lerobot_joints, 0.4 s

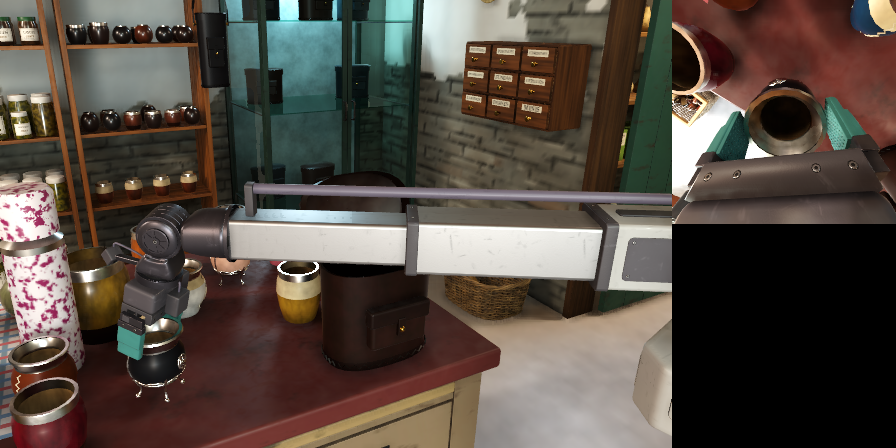R joints -43 228 228 -3 -75 13, 718 608 155, 23 14 -96, 50 -86 0, 91. Torso joints 647. Base. Camera -53 896 616, 70 -62 -34, -66 -75 0
{"j1.pos": -42.9, "j2.pos": 228.1, "j3.pos": 228.1, "j4.pos": -3.2, "j5.pos": -75.1, "j6.pos": 13.2, "grip.pos": 97, "t1.pos": 647.1, "forward.pos": 0.0, "left.pos": 0.0, "turn_left.pos": 0.0}

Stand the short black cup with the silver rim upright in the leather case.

{"j1.pos": -42.9, "j2.pos": 227.9, "j3.pos": 227.9, "j4.pos": -3.3, "j5.pos": -74.8, "j6.pos": 13.2, "grip.pos": 92, "t1.pos": 695.1, "forward.pos": 0.1, "left.pos": 0.0, "turn_left.pos": 0.0}
